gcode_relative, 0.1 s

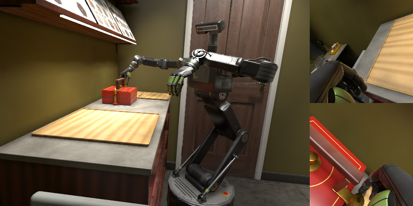R 464 -507 993, 0 0 -100, 90 -43 0, 16, tips 16 26 124, 15 69 125, 7 45 69, -10 41 63, -21 41 56. L 503 294 1048, 20 5 -98, -95 -23 -21, 24, tips 15 -27 124, 21 -66 125, 4 -67 126, -12 -66 122, -27 -69 109. Base. Camera 1006 1049 1196, -46 -86 -22, -89 46 4

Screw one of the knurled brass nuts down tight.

T1 G91 G1 X0.0 Y0.0 Z0.0 A0.0 B0.0 C0.0 S12.4
T1 M100 (thumb) -6.2 3.8 0.2
T1 M100 (index) 6.0 -3.3 0.0
T2 G91 G1 X0.0 Y0.0 Z0.0 A0.0 B0.0 C0.0 S24.6
